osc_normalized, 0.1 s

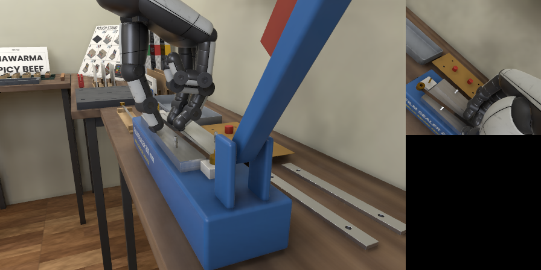R 530 -91 94, 0 0 -100, 99 13 0, 10, tips 22 49 177, 34 81 177, 9 80 178, -14 57 94, -30 55 85. Base. Camera 411 -507 205, 37 88 -31, 92 -39 0

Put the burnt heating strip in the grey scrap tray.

[0.000, 0.000, 0.000, 0.000, 0.000, 0.000, 0.88, 0.000, 0.000, 0.000, 0.000, -0.011, 0.000, 0.000, -0.010, 0.000, 0.000, 0.000, 0.000, 0.000, 0.000, 0.000, 0.000, 0.000, 0.000]
